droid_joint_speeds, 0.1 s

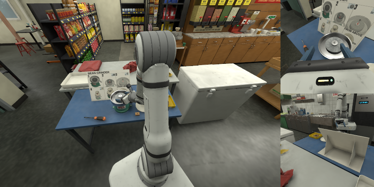R joints 18 18 142 128 47 17, 543 -22 1014, 80 35 -49, 40 -92 0, 88. Torso joints 521. Camera -4 110 1558, 64 -35 -68, -48 -88 0

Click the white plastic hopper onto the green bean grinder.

[0.44, 0.12, 0.06, 0.25, 0.19, -0.24, 0.20, 0.000]
